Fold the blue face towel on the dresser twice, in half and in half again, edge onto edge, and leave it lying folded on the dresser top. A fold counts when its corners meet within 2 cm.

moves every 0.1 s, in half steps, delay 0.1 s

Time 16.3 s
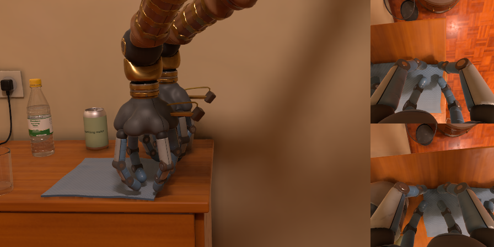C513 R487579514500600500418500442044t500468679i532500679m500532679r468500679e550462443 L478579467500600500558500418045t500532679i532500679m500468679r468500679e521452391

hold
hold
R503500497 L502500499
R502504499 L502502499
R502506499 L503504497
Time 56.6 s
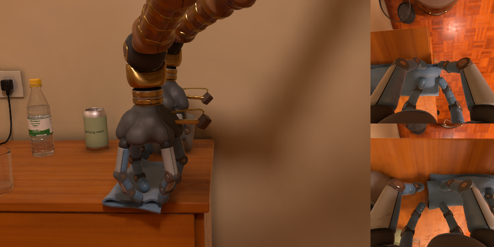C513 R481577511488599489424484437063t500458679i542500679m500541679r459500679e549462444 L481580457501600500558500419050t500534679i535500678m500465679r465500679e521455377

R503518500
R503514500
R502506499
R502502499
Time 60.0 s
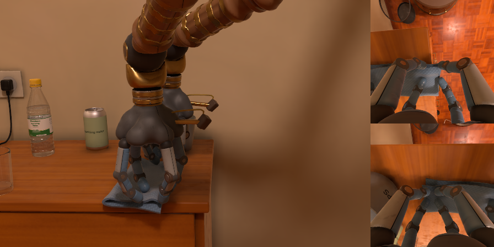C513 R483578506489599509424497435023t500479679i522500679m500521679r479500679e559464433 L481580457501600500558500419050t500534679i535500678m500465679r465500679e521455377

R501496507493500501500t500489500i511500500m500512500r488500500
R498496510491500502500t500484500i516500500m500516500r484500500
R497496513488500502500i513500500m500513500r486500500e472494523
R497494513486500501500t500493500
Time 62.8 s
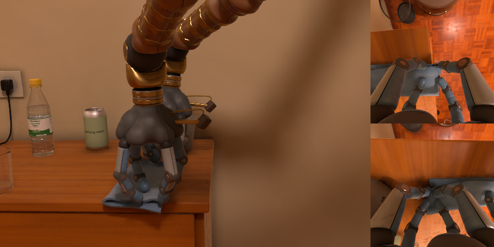C513 R482581509486598485425480437025t500476675i521500675m500521675r479500675e550464447 L481580457501600500558500419050t500534679i535500678m500465679r465500679e521455377

hold
Rr495500501
Rt500499500
Ri502500500
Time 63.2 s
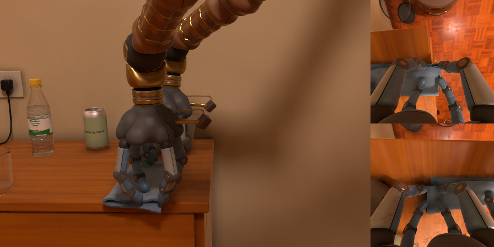C513 R482581509486598485425480437046t500467679i533500679m500533679r467500679e550464447 L481580457501600500558500419050t500534679i535500678m500465679r465500679e521455377

hold
R503498500497500500500t500505500i495500500m500495500r505500500
R504498499i496500500
R504496499t500505500i495500500m500494500r505500500e489494506
R506496498t500505500i495500500m500494500r505500500
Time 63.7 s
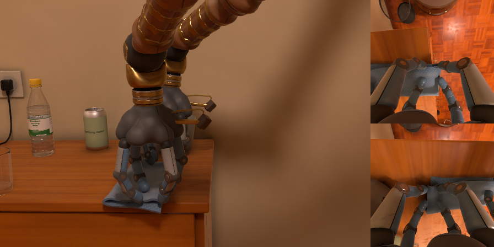C513 R482581509487598484425479438040t500471679i530500679m500530679r470500679e550464447 L481580457501600500558500419050t500534679i535500678m500465679r465500679e521455377

R506496498t500505500i495500500m500494500r505500500
R507496496503500500500t500505500i495500500m500494500r505500500
R507494496t500505500i495500500m500494500r506500500
R506494498503500500500t500505500i495500500m500494500r506500500
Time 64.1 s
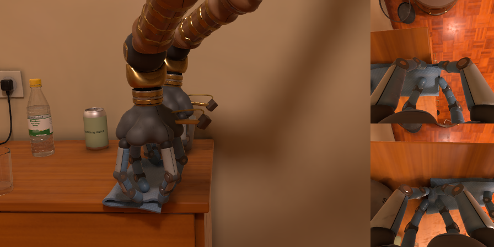C513 R483580509487598485425480437026t500477679i525500679m500523679r476500679e550464445 L481580457501600500558500419050t500534679i535500678m500465679r465500679e521455377

R504496499t500505500i495500500m500494500r506500500
R503498497t500505500i494500500m500493500r506500500
Rt500505500i494500500m500493500r506500500
Rt500505500i494500500m500493499r506500500
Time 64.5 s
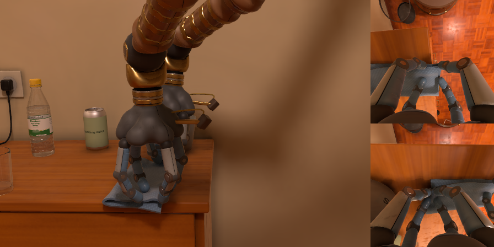C513 R484580509487598486425481437015t500482679i520500679m500517680r482500680e551464445 L481580457501600500558500419050t500534679i535500678m500465679r465500679e521455377

Rt500506500i493500499m500493499r507500499
Rt500506499i493500499m500493499r507500499
Rt500507499i492499499m500492501r507500499
Rt500508498i496499498m500491500r508500500
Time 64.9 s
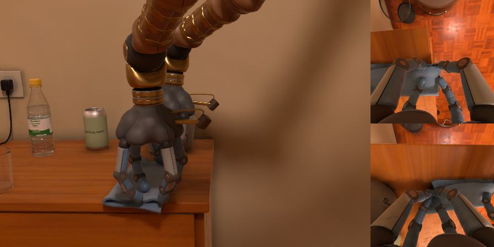C513 R484580509487598486425481437004t500487681i516501681m500511681r488500680e551464445 L481580457501600500558500419050t500534679i535500678m500465679r465500679e521455377

Rt500509498m500491498r509501500
Rt500510499r510501498
Rt500511494i484497493m499484493r515501492
Rt500518489i474497487m498474486r526500486
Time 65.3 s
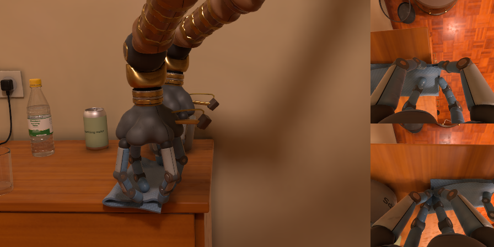C513 R484579509487598486425481437001t500489683i517503681m502509683r489500684e551463445 L481580457501600500558500419050t500534679i535500678m500465679r465500679e521455377

Rt500522485i468497482m498467481r533500481
Rt500522486
R503498500
R503496500
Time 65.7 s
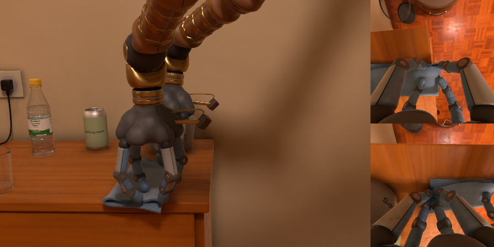C513 R484579509487598486425481437000t500488682i514501681m502507682r491499683e551463445 L481580457501600500558500419050t500534679i535500678m500465679r465500679e521455377

R502492499
R502486499
R500482497
R500480497
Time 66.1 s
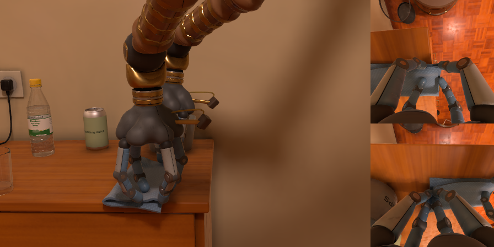C513 R484577509487598486425481437000t500488682i514501681m501507682r491499683e551463443 L481580457501600500558500419050t500534679i535500678m500465679r465500679e521455377

R499480496
R500480497
R500484497
hold
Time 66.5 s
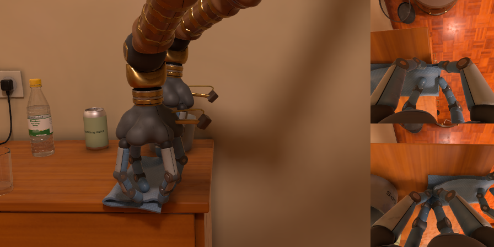C513 R483573508486598486425481437000t500488682i514501681m501507682r491499683e551462441 L481580457501600500558500419050t500534679i535500678m500465679r465500679e521455377

hold
R503498500
hold
R502496499
R502490496
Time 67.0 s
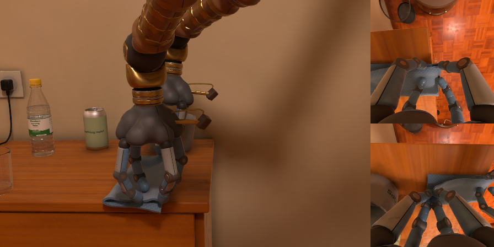C513 R483573508487598486425481437000t500488682i514501681m501507682r491499683e551462441 L481580457501600500558500419050t500534679i535500678m500465679r465500679e521455377

R501484494e489490493
R501480494
R501474492
R501470489
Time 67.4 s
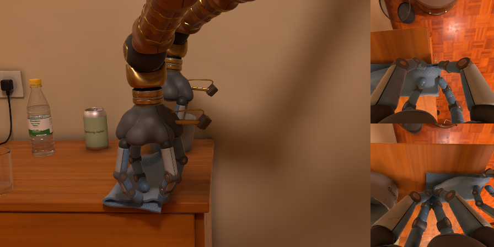C513 R483569507486598486425481437000t500488682i514501681m501507682r491499683e550460438 L481580457501600500558500419050t500534679i535500678m500465679r465500679e521455377

R507470487
R513474487
R520484489
R526502497
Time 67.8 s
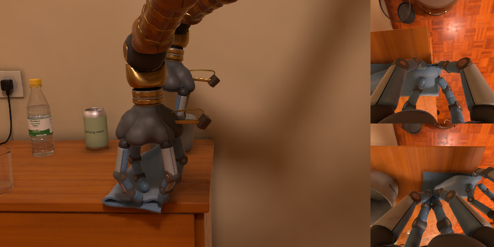C513 R485564504486598486425481437000t500488682i514501681m501507682r491499683e552459434 L481580457501600500558500419050t500534679i535500678m500465679r465500679e521455377

R529518504
R526526507e505508509
R522528508
R516526507
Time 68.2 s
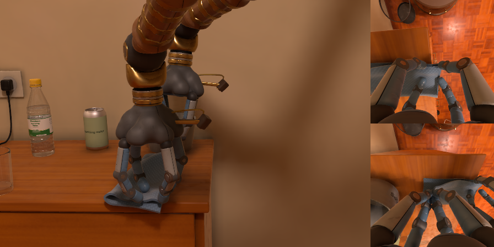C513 R490569505486598486425480437000t500488682i514501681m501507682r491499683e554461435 L481580457501600500558500419050t500534679i535500678m500465679r465500679e521455377

R512524506
R508522504
R507520502
R504518502
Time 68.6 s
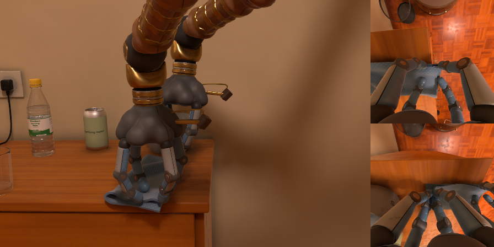C513 R492574507487598486425481437000t500488682i514501681m501507682r491499683e556463437 L481580457501600500558500419050t500534679i535500678m500465679r465500679e521455377

R503512500
R503504500
hold
R502498499
hold
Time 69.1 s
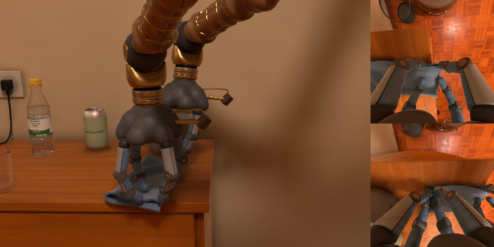C513 R492576507487598486425481437000t500488682i514501681m501507682r491499683e556464438 L481580457501600500558500419050t500534679i535500678m500465679r465500679e521455377

hold
R504502499
R506506501
R508508501
R508508501e494498505
